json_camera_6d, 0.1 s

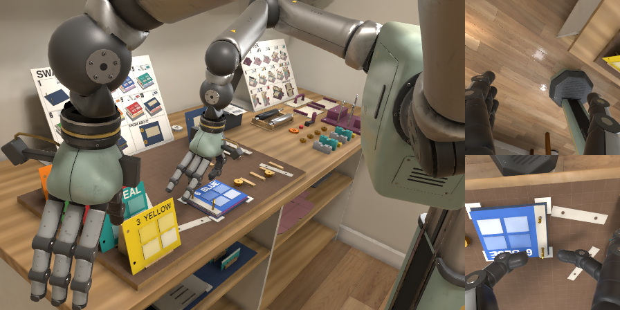R -70 69 1044, -15 89 43, -58 27 -77, 36, tips 0 -28 129, 23 99 133, 0 26 130, -23 103 129. L -170 113 507, -14 89 43, 16 -41 90, 126, tips 0 76 145, 23 -74 147, 0 -74 147, -23 -74 147. Base. Camera 610, 14 -89 -43
{"right": {"position": [-0.070, 0.069, 1.044], "rotation": [0.802, 0.359, -0.477, -0.579, 0.273, -0.768], "gripper": 0.036, "thumb": [0.000, -0.028, 0.129], "index": [0.023, 0.099, 0.133], "middle": [0.000, 0.026, 0.130], "ring": [-0.023, 0.103, 0.129]}, "left": {"position": [-0.170, 0.113, 0.507], "rotation": [-0.977, -0.196, 0.087, 0.161, -0.406, 0.899], "gripper": 0.126, "thumb": [0.000, 0.076, 0.145], "index": [0.023, -0.074, 0.147], "middle": [0.000, -0.074, 0.147], "ring": [-0.023, -0.074, 0.147]}, "base": [0.000, 0.000, 0.000]}

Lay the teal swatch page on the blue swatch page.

{"right": {"position": [-0.070, 0.069, 1.044], "rotation": [0.802, 0.359, -0.477, -0.579, 0.274, -0.768], "gripper": 0.036, "thumb": [0.000, -0.028, 0.129], "index": [0.023, 0.102, 0.130], "middle": [0.000, 0.026, 0.130], "ring": [-0.023, 0.103, 0.129]}, "left": {"position": [-0.170, 0.113, 0.506], "rotation": [-0.977, -0.198, 0.086, 0.161, -0.406, 0.900], "gripper": 0.126, "thumb": [0.000, 0.076, 0.145], "index": [0.023, -0.074, 0.147], "middle": [0.000, -0.074, 0.147], "ring": [-0.023, -0.074, 0.147]}, "base": [0.000, 0.000, 0.000]}
